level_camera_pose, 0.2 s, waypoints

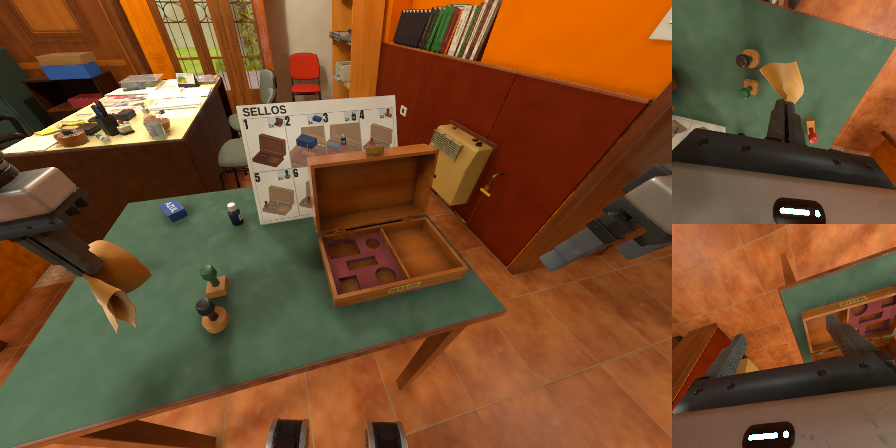R 335 227 185, -4 98 20, -99 0 -16, 110. L -330 239 179, 8 100 2, -97 8 -24, 2. Base. Camera 428, 0 68 73, 100 0 0
R584557296496598520401500484110 L418560295508600502403508476002 B500500500

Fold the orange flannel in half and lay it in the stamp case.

L425558299509600503404510476000
